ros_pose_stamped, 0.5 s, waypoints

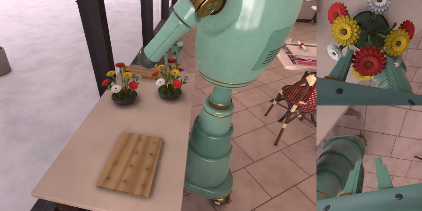R 274 -298 1004, 0 0 -100, 14 -99 0, 22. L 312 96 1043, 0 0 -100, -34 -94 0, 56. Base. Camera -444 802 1551, 60 -48 -63, -63 -78 0
right_pose: {position: {x: 0.2737, y: -0.2980, z: 1.0042}, orientation: {x: -0.998, y: -0.068, z: -0.002, w: 0.001}}
right_gripper: {position: 0.0217}
left_pose: {position: {x: 0.3120, y: 0.0960, z: 1.0426}, orientation: {x: 0.985, y: -0.174, z: 0.000, w: 0.001}}
left_gripper: {position: 0.0558}
base: {forward: 0.0000, left: 0.0000, turn_left: 0.000}

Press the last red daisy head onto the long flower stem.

right_pose: {position: {x: 0.2740, y: -0.2977, z: 1.0042}, orientation: {x: -0.998, y: -0.068, z: -0.001, w: 0.001}}
left_pose: {position: {x: 0.3115, y: 0.0959, z: 1.0375}, orientation: {x: 0.985, y: -0.174, z: 0.002, w: 0.001}}
left_gripper: {position: 0.0698}
base: {forward: 0.0002, left: -0.0001, turn_left: 0.000}
